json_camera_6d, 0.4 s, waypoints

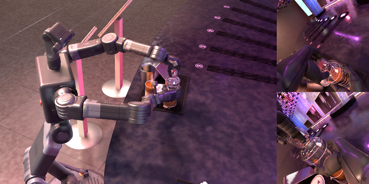R 197 -31 1886, 18 -44 88, 98 13 -14, 65, tips 16 8 124, 21 88 125, 4 88 125, -12 89 122, -27 86 109. L 203 -109 1816, 9 70 71, -70 55 -45, 39, tips 14 -19 124, 21 -73 125, 4 -74 125, -12 -67 122, -27 -69 109. Camera 2239, 3 -79 -61
{"right": {"position": [0.197, -0.031, 1.886], "rotation": [0.058, -0.891, -0.451, 0.982, 0.133, -0.136], "gripper": 0.065, "thumb": [0.016, 0.008, 0.124], "index": [0.021, 0.088, 0.125], "middle": [0.004, 0.088, 0.125], "ring": [-0.012, 0.089, 0.122], "little": [-0.027, 0.086, 0.109]}, "left": {"position": [0.203, -0.109, 1.816], "rotation": [0.708, 0.452, -0.543, -0.700, 0.552, -0.453], "gripper": 0.039, "thumb": [0.014, -0.019, 0.124], "index": [0.021, -0.073, 0.125], "middle": [0.004, -0.074, 0.125], "ring": [-0.012, -0.067, 0.122], "little": [-0.027, -0.069, 0.109]}}

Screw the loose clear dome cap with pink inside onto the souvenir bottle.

{"right": {"position": [0.198, -0.032, 1.886], "rotation": [0.058, -0.890, -0.452, 0.981, 0.134, -0.138], "gripper": 0.050, "thumb": [0.019, 0.052, 0.113], "index": [0.021, 0.065, 0.123], "middle": [0.004, 0.077, 0.123], "ring": [-0.012, 0.083, 0.122], "little": [-0.027, 0.083, 0.110]}, "left": {"position": [0.200, -0.108, 1.820], "rotation": [0.128, 0.616, -0.777, -0.983, 0.185, -0.015], "gripper": 0.025, "thumb": [0.017, -0.056, 0.112], "index": [0.020, -0.049, 0.118], "middle": [0.004, -0.059, 0.120], "ring": [-0.012, -0.067, 0.122], "little": [-0.027, -0.069, 0.109]}}
